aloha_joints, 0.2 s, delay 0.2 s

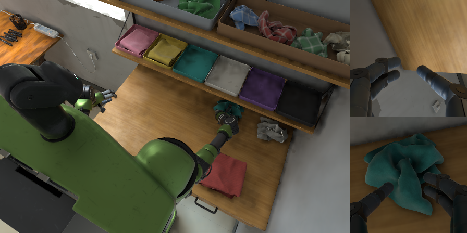R joints 12 21 58 56 -56 45, 732 -270 829, 68 -8 -73, -11 -99 0, 46, tips 0 -32 146, 12 31 147, -12 31 147. L joints 29 -16 131 -1 -97 -58, 440 337 972, 74 -20 -64, -49 49 -72, 25, tips 0 21 145, 12 -20 146, -12 -20 146. Torso joints 687. Base. Camera -46 -305 2017, 45 22 -86, 46 -89 1
[0.504, -0.281, 2.281, -0.022, -1.696, -1.021, 0.19, 0.000, 0.021, 0.145, 0.012, -0.020, 0.146, -0.012, -0.020, 0.146, 0.204, 0.373, 1.013, 0.974, -0.978, 0.786, 0.36, 0.000, -0.032, 0.146, 0.012, 0.031, 0.147, -0.012, 0.031, 0.147, 0.687, 0.000, 0.000, 0.000]

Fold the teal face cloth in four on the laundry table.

[0.504, -0.281, 2.281, -0.022, -1.696, -1.021, 0.20, 0.000, 0.022, 0.145, 0.012, -0.020, 0.146, -0.012, -0.020, 0.146, 0.203, 0.411, 0.927, 1.001, -0.951, 0.738, 0.36, 0.000, -0.032, 0.145, 0.012, 0.031, 0.147, -0.012, 0.031, 0.146, 0.687, 0.000, 0.000, 0.000]
